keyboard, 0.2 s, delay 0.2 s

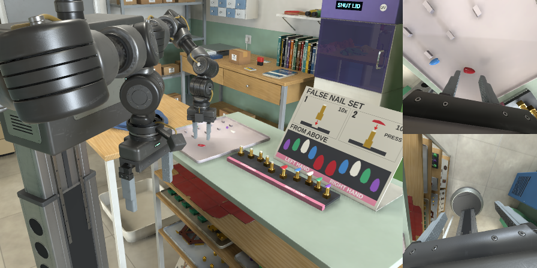R -106 392 612, 0 100 0, -49 0 -87, 110. L -2 592 1324, 0 100 0, 96 0 -27, 43. Base. Camera 1489, 0 40 92, 100 1 0

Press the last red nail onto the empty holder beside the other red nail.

L> a1 f13 q1
